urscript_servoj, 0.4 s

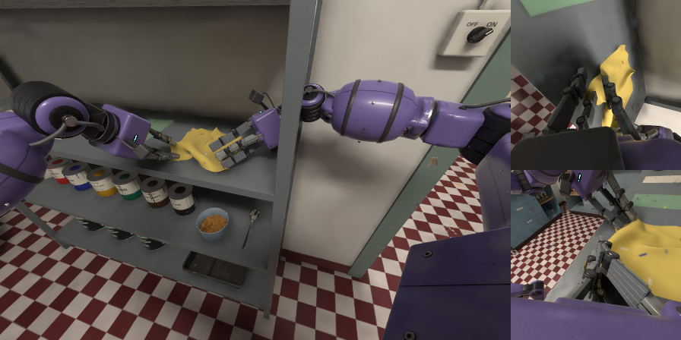R joints 65 92 -30 105 -34 48 -47, 606 -163 960, 22 87 -44, 87 -37 -31, 0. L joints 98 52 -42 99 -112 66 -85, 727 -46 948, 47 -55 -69, 34 -61 71, 24. Torso joints 294. Camera 213 -42 1231, 68 -38 -62, -48 -87 0
servoj([1.1411, 1.6054, -0.5200, 1.8363, -0.5930, 0.8424, -0.8141]) # right
rq_move(255) # right
servoj([1.7050, 0.9121, -0.7334, 1.7318, -1.9498, 1.1507, -1.4754]) # left
rq_move(206) # left
set_torso([0.294])

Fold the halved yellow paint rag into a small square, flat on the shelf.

servoj([1.1422, 1.6036, -0.5217, 1.8355, -0.5956, 0.8428, -0.8139]) # right
servoj([1.6996, 0.9283, -0.7227, 1.6946, -1.9185, 1.1387, -1.5310]) # left
rq_move(207) # left
